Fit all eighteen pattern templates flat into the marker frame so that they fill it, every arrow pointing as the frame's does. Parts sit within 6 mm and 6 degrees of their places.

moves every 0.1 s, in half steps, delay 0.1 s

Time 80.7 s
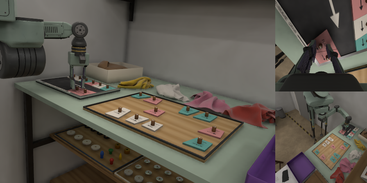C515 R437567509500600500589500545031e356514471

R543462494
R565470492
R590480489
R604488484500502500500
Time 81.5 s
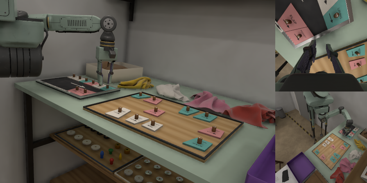C515 R475559504499600500590501544031e386506490

R624502482
R626504484
R622504484
R616504485500502498500
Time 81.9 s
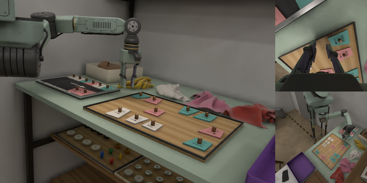C515 R503560500499600499590501543031e411505496

R608508487
R599512492
R577516494
R555518495
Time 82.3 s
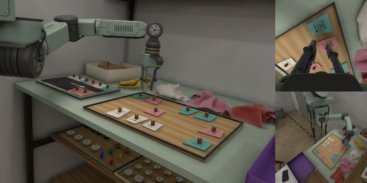C515 R521562498499600499591501543031e431506496

R532516499
R516510502
R506504501
hold
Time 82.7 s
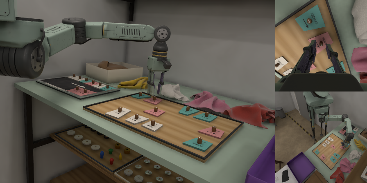C515 R525564498500600500590500543031e435508496

hold
hold
R498510502
R498520502
R498526502
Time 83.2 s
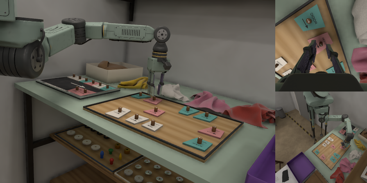C515 R525566498500600500590500543031e435509496

R500522500500502500477
R500516500
R500508500
R500502500
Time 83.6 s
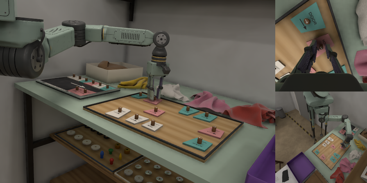C515 R525570499500600500591500542020e435510496

hold
hold
hold
R500500500500500500496
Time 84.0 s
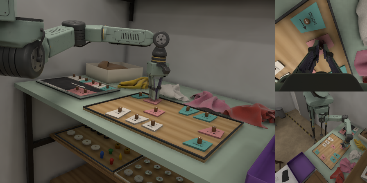C515 R525570499500600500591500542011e435510496

hold
hold
Re502506500
Re502526504
Re501538506
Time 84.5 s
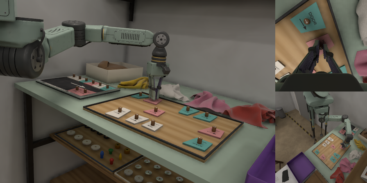C515 R525570499500600500591500542011e435513497

Re504534504
R498496500
R496486502
R488472503e490476499
